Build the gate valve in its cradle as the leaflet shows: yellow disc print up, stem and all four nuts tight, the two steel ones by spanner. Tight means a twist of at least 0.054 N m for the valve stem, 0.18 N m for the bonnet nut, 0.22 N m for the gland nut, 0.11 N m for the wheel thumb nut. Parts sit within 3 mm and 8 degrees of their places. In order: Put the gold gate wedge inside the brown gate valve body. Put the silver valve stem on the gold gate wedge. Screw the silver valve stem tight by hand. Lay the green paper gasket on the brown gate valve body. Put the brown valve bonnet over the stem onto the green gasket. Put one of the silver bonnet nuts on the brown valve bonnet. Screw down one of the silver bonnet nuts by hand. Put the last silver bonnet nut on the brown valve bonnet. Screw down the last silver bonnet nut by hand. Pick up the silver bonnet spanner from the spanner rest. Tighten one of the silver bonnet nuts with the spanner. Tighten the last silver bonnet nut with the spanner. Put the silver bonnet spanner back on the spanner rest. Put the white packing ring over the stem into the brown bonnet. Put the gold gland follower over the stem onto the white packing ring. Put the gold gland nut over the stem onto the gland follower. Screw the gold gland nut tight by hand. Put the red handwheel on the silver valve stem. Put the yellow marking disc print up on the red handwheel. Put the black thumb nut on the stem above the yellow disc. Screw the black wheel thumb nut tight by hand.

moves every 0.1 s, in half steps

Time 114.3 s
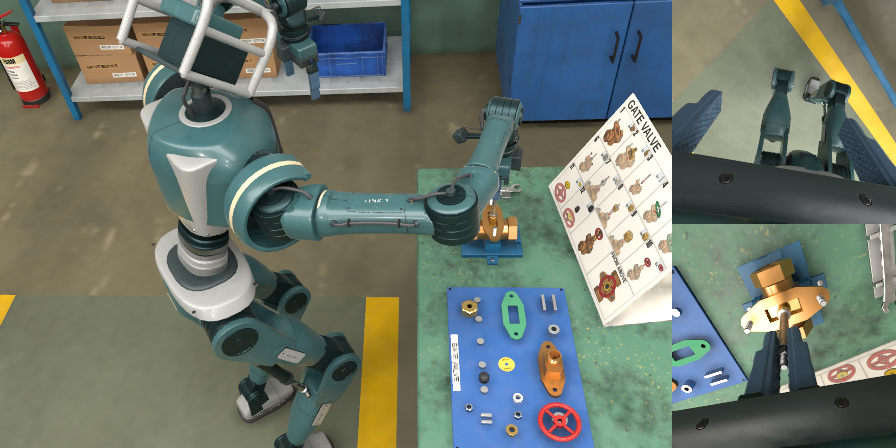C547 R565763514500600500531500595009e533705447 L461730582500600500554500416110e412694635

R502500500500604500500
R500500500500604500500
R500500500500604498500e498490498
R500500500500602498500
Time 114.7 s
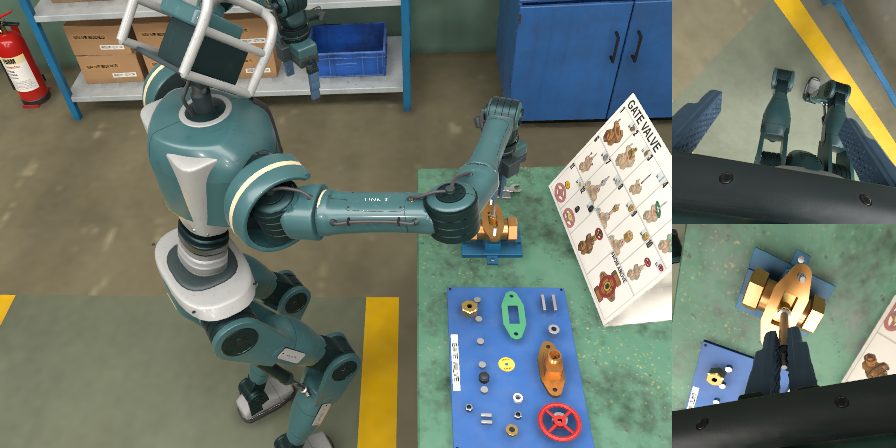C547 R565764515500600500589500547009e533704447 L461730582500600500554500416110e412694635

R500500500500602500500
R500500500500604500500
R500500500500604500500
R500500500500604500500e500490504
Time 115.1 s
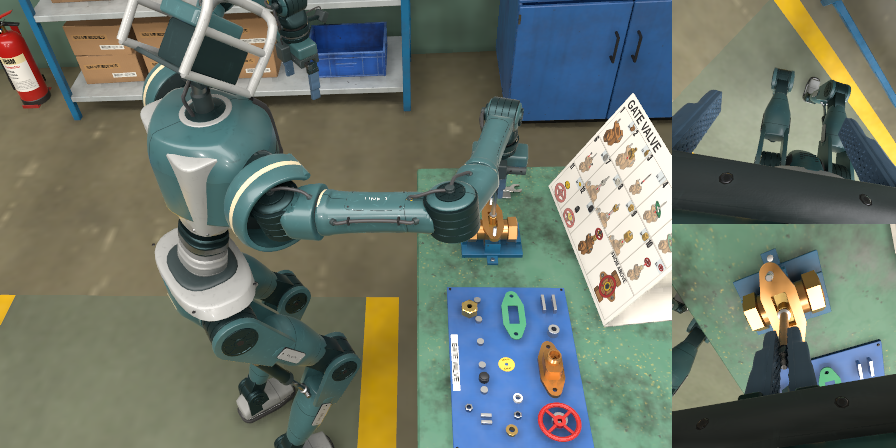C547 R565764515500600500596500472009e533704447 L461730582500600500554500416110e412694635

R500500500500604500500
R500500500500604500500
R500500500500600500500
R500500500500578500500
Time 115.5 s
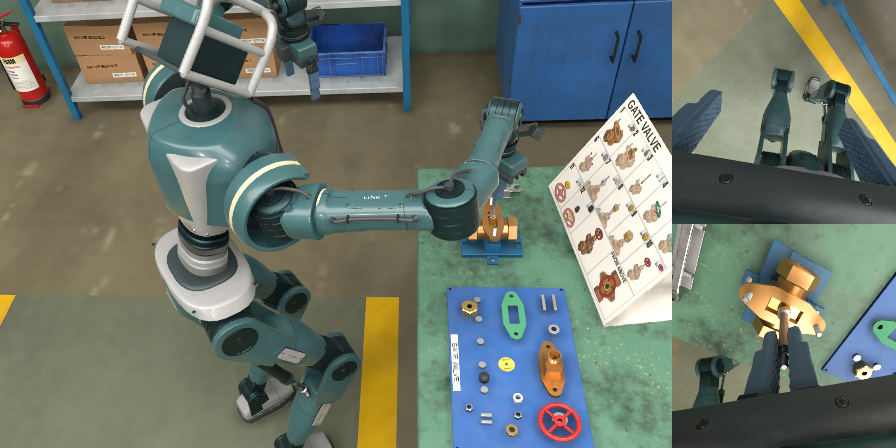C547 R566764515500600500552500415009e533703447 L461730582500600500554500416110e412694635

R500500500500550500500
R500500500500530500500
R500500500500520500500
R500500500500514500500
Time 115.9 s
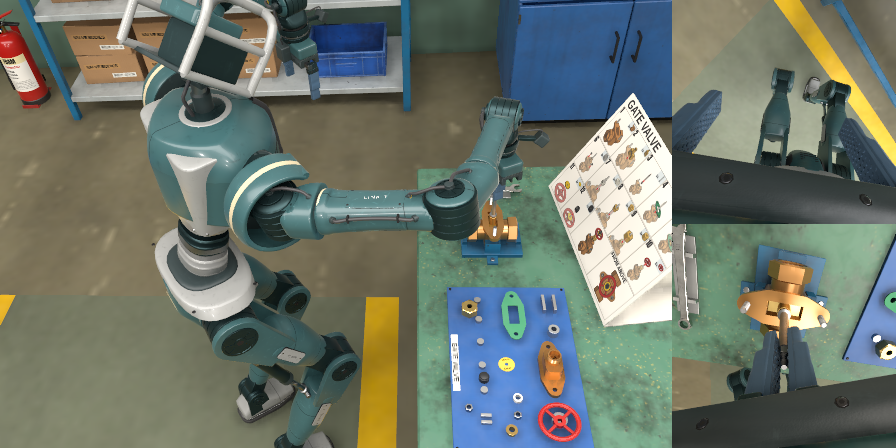C547 R566764515500600500532500405009e533703447 L461730582500600500554500416110e412694635

R500500500500510500500
hold
hold
R500502500500500500517
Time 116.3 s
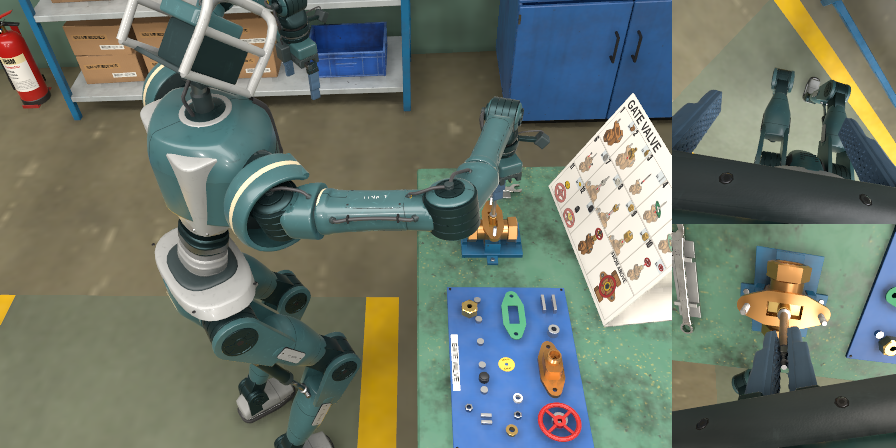C547 R566764515500600500529500404008e533703447 L461730582500600500554500416110e412694635

hold
hold
R500500500
hold
hold
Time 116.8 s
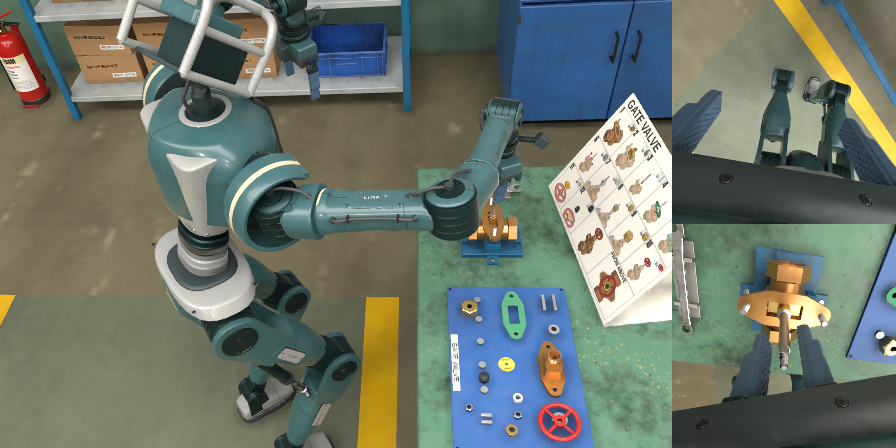C547 R566764515500600500529500404025e533703447 L461730582500600500554500416110e412694635

R500480500500494500500
R502458498500488500500
R502438494500480500500
R500432488500472500500
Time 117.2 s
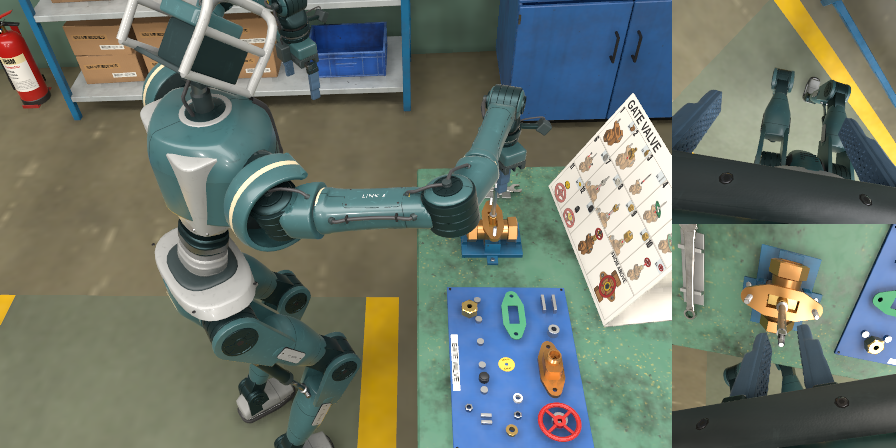C547 R566756514500600500538500407025e532700446 L461730582500600500554500416110e412694635

R499448476500472500500e491478484
R501474466500476500532
R501492468500484500500
R501500472500488500500
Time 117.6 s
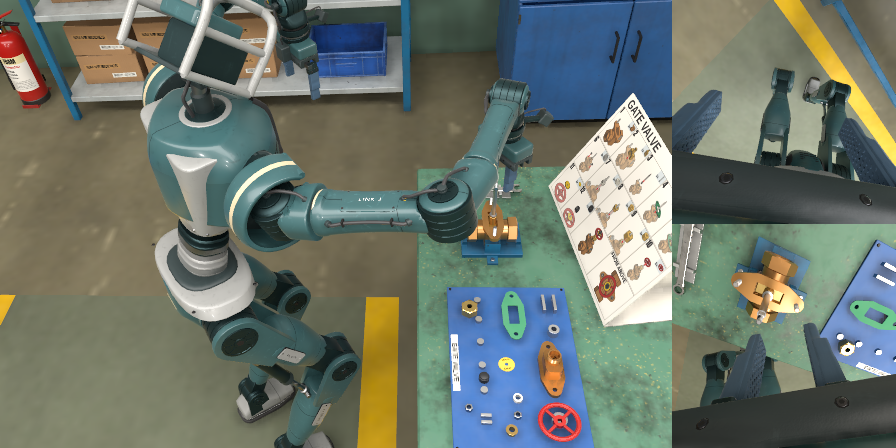C547 R566749507500600500554500416041e530698441 L461730582500600500554500416110e412694635

R503512462498484500500
R502522444498476500500
R503538430500470500500
R505548426500466500500
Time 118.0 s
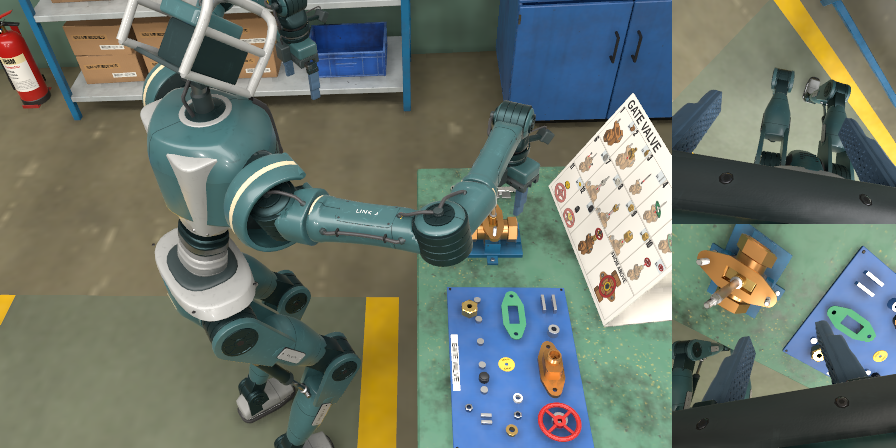C547 R567755495500600500569500428057e527701432 L461730582500600500554500416110e412694635

R503554426500464502500
R501558426500462502500
R501558424500464500500
R503558422500464498500
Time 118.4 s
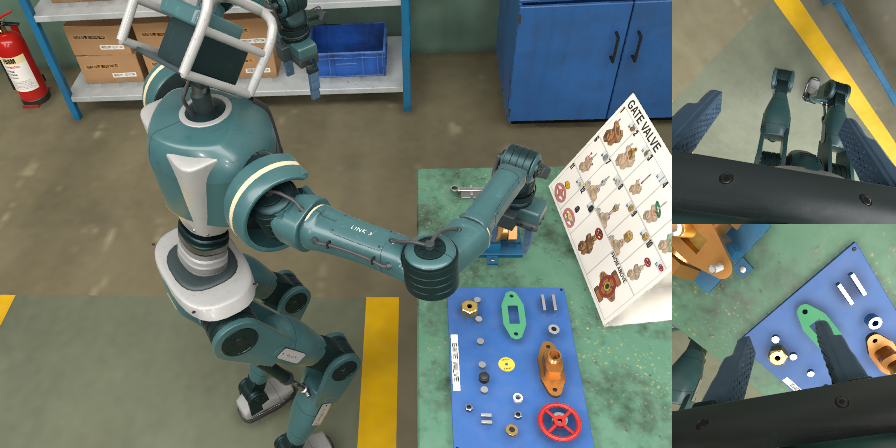C547 R567767479500600500586500449057e522707421 L461730582500600500554500416110e412694635

R503556422500464500500
R503556422500464500500
R501556424500462500500
R501556428500464500500
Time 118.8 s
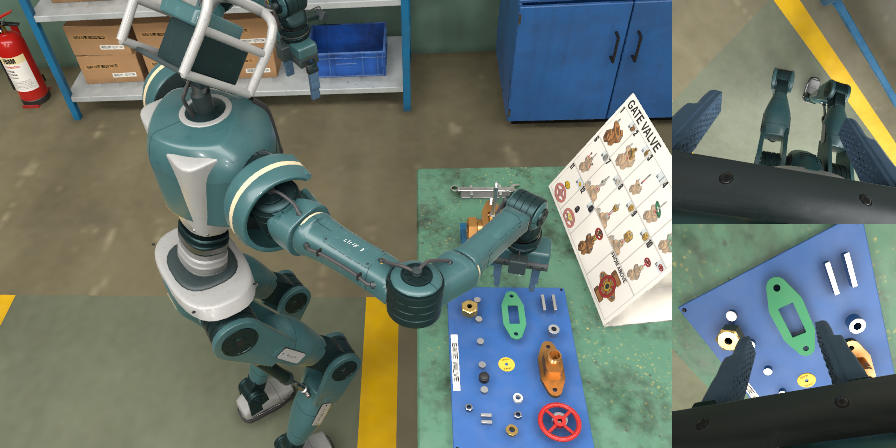C547 R568778464500600500596500472057e515712411 L461730582500600500554500416110e412694635

R502556432500466500500
R502558440498470500500
R499552464498482500500
R499540486500494500500
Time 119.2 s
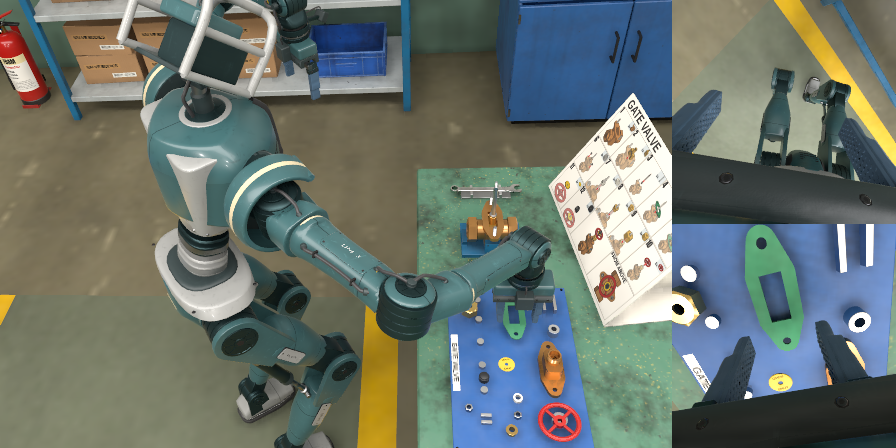C547 R568791451500600499600500492057e511715408 L461730582500600500554500416110e412694635

R500522498
hold
hold
hold
R500510502
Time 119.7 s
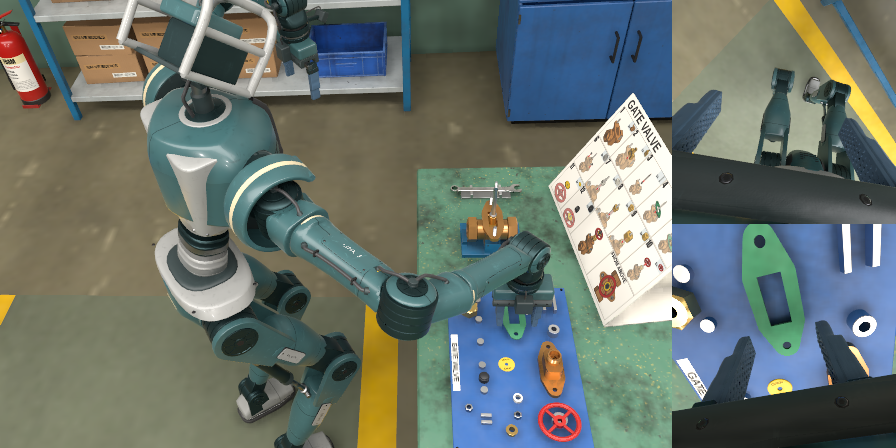C547 R568793451500600500600500493057e511715408 L461730582500600500554500416110e412694635

R498520500
R498522500
R500520500
hold
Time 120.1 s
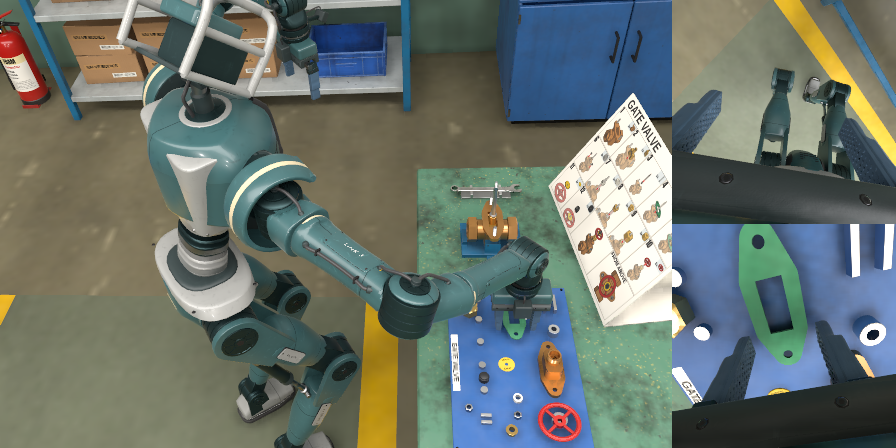C547 R568797451500600500600500492057e512716409 L461730582500600500554500416110e412694635

hold
R500500500
R500500500500500500478
hold
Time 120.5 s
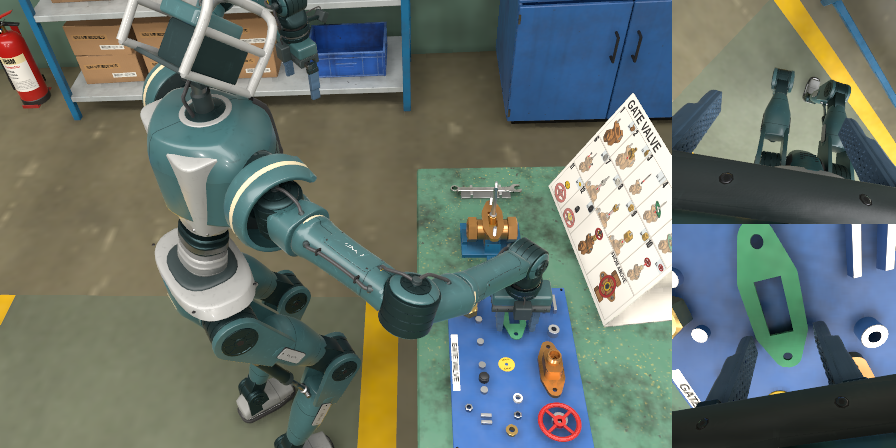C547 R568798451500600500600500492049e512716409 L461730582500600500554500416110e412694635

hold
hold
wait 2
R500492500
R500480500
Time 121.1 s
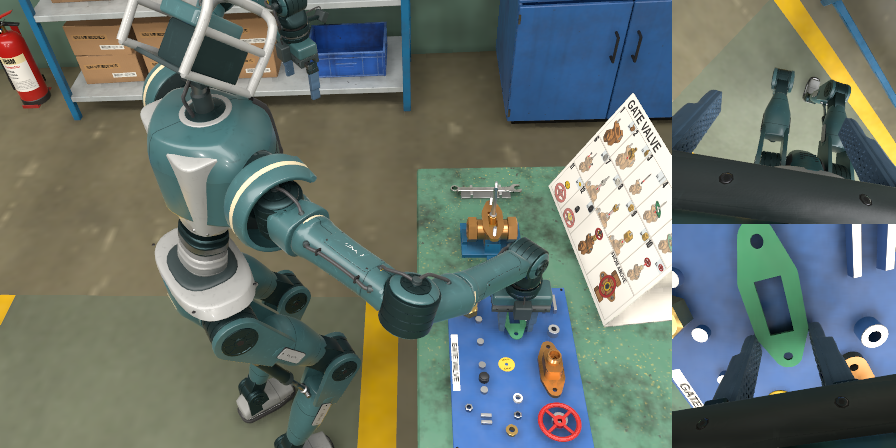C547 R568797451500600500600500492045e512716409 L461730582500600500554500416110e412694635

R500474500
R500474500
R500480500
R500490500
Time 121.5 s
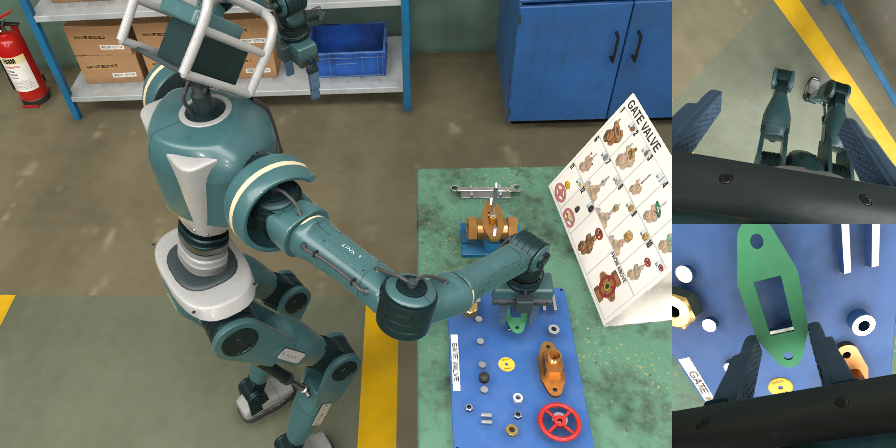C547 R568792451500600500600500492045e511715408 L461730582500600500554500416110e412694635

hold
hold
R498480502
R498458506
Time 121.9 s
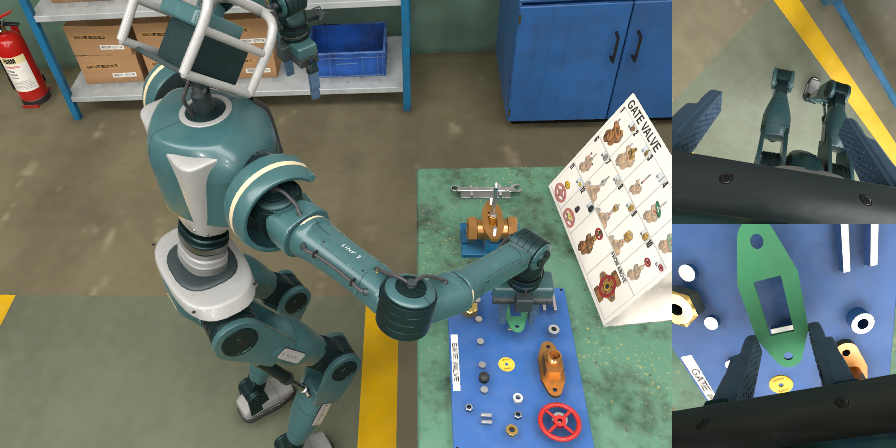C547 R568790452500600500600500492045e511715407 L461730582500600500554500416110e412694635

R499436522
R498424542e508484510
R496420560e519478517 Le500496498
R496420568e525476525
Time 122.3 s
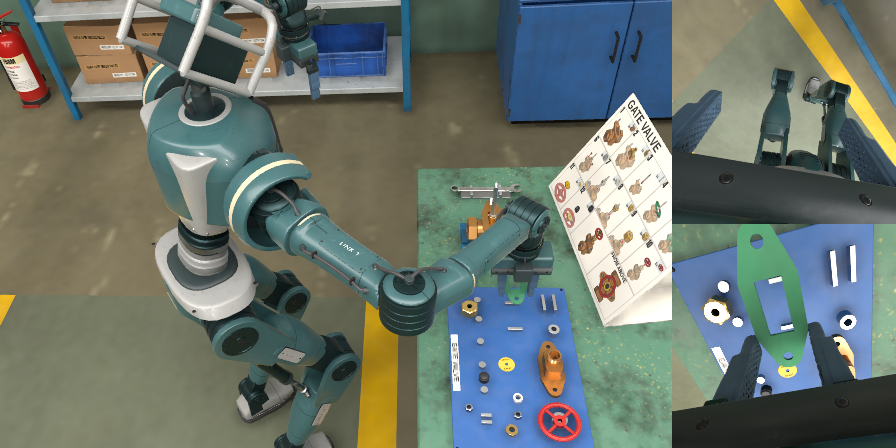C547 R567775460500600500600500492045e512712409 L461730582500600500554500416110e412694635

R497420570
R497422572
R499424574
R497428578
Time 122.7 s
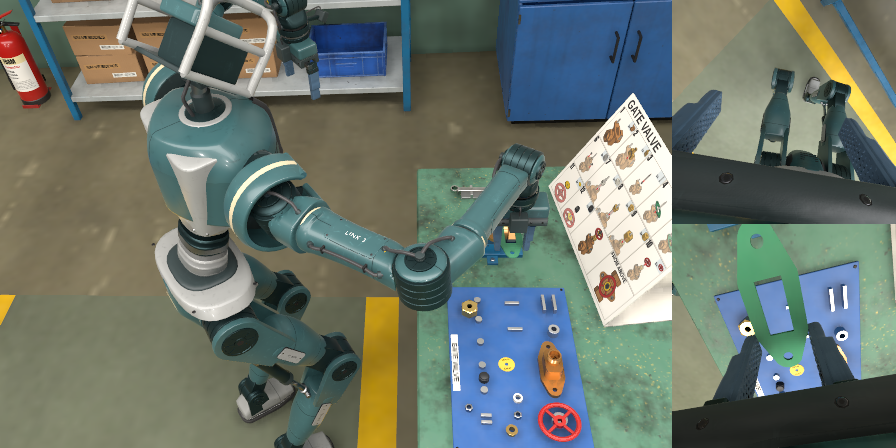C547 R566757475500600499600500492045e519707417 L461730582500600500554500416110e411694635

R495444586
R495460594e536470565
R494480602e535470571
R494504600
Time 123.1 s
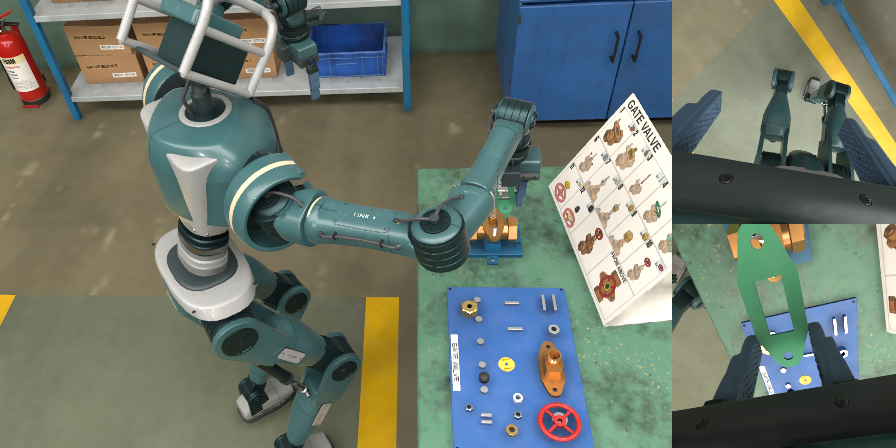C547 R565748493500600499600500492045e527700431 L461730582500600500554500416110e411693635

R495540574
R498570546
R503586520
R504586506
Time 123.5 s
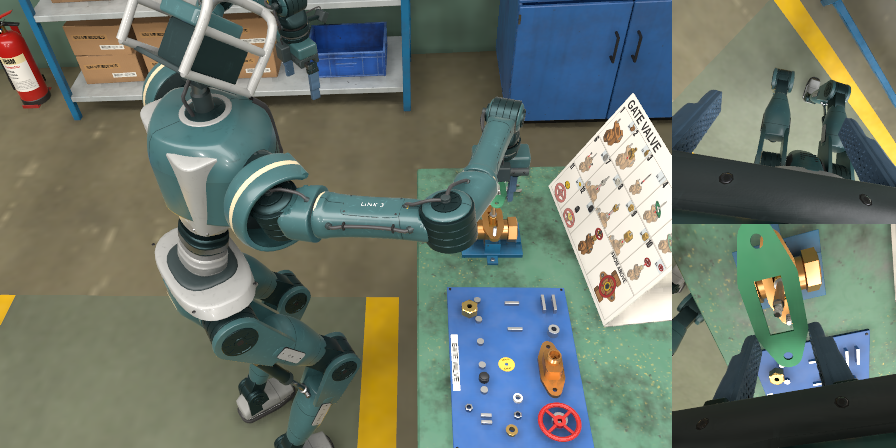C547 R564761507499600499600501492045e531703440 L461730582500600500554500416110e411694635

R502574500
R500560498
R500542498
R500526498
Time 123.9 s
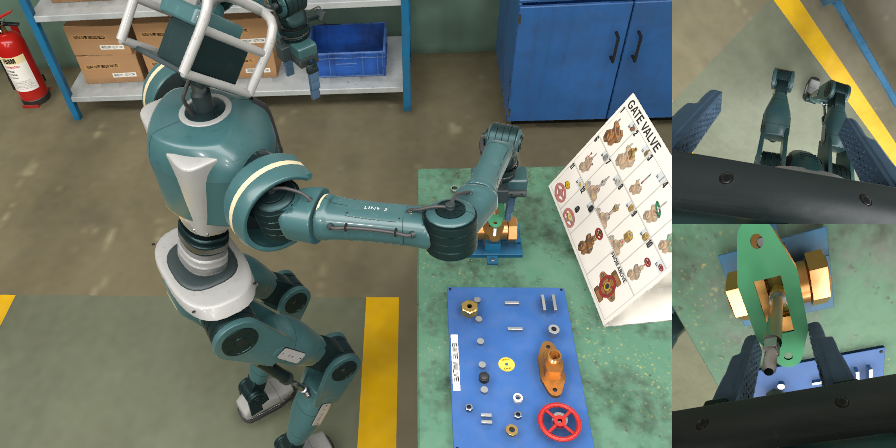C547 R564774507499600499600501492045e532708440 L461730582500600500554500416110e411694635

R500512498
hold
hold
hold
R500500500500502500500
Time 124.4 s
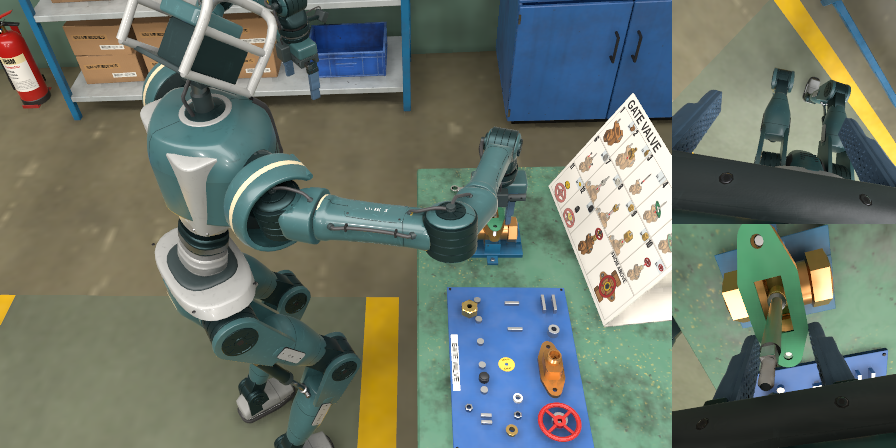C547 R564776507500600500600500492045e532709440 L461730582500600500554500416110e411694635

R502502500
R502504500
R500506502
hold
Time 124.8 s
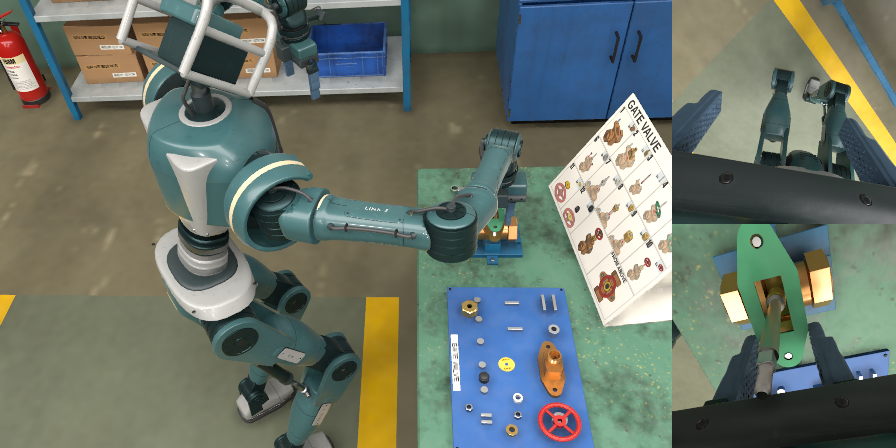C547 R564777507500600500600500492045e532709440 L461730582500600500554500416110e411694635

R500504500
hold
hold
hold
R500508500
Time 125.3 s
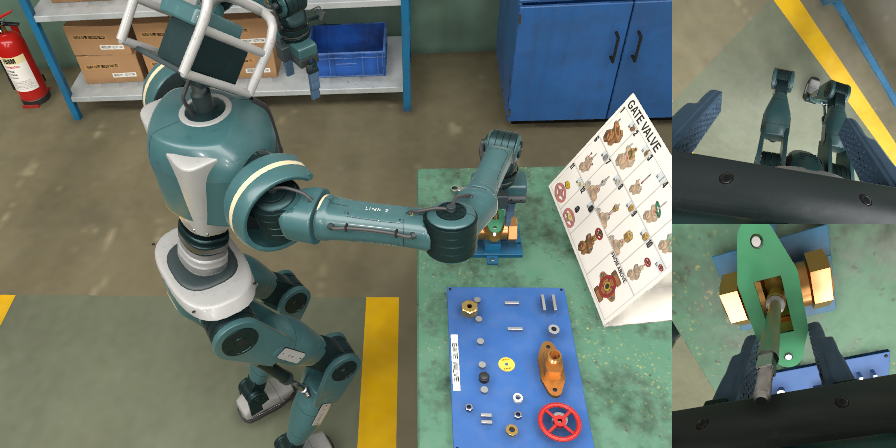C547 R565777507500600500600500492045e532709440 L461730582500600500554500416110e411694635

R500516500e500496502
R500518500e502500506
R502516500
R500514500
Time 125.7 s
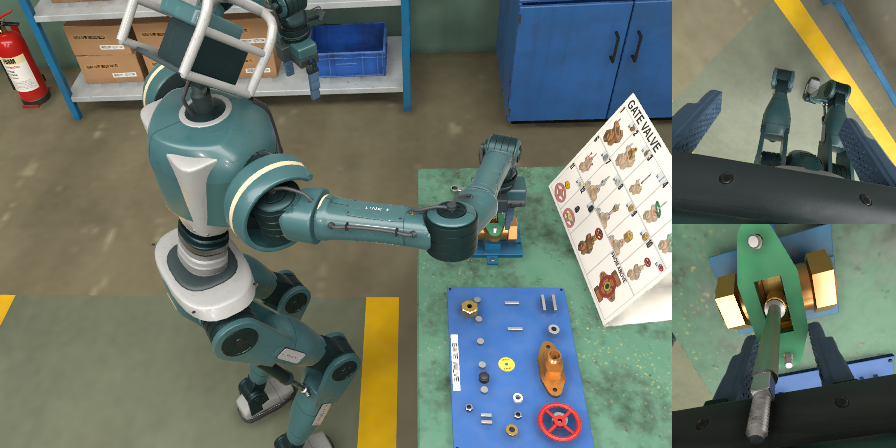C547 R565781507500600500600500492045e532710441 L461730582500600500554500416110e411694635

R500508500
hold
hold
R500500500
hold
